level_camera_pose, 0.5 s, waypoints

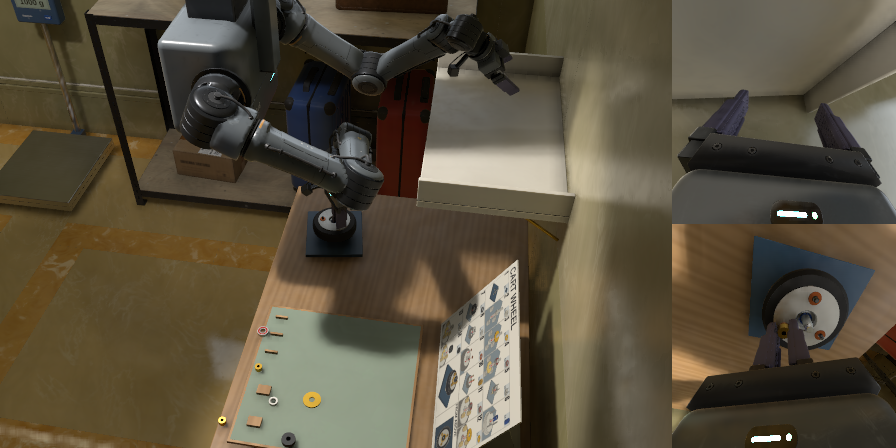R -13 1373 1461, 0 100 0, -39 0 92, 16. L 425 997 1600, 65 71 27, -5 -31 95, 94. Base. Camera 1459, -1 69 73, 100 2 0
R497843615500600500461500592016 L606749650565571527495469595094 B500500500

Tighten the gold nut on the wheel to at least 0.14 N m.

R497841615500600500461500592031
